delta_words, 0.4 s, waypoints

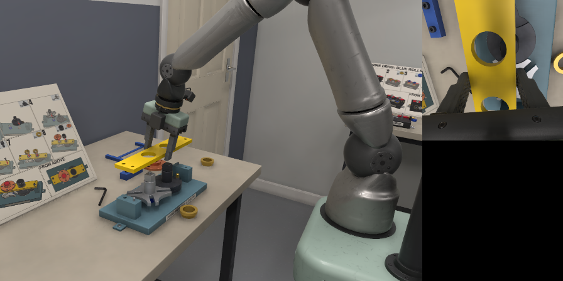R -113 359 915, -17 98 9, 87 20 -45, 56. Camera 1360, 3 33 94, 100 -8 0

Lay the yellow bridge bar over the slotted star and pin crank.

R right 8 down 18 near 21 tipaway 0 close 10
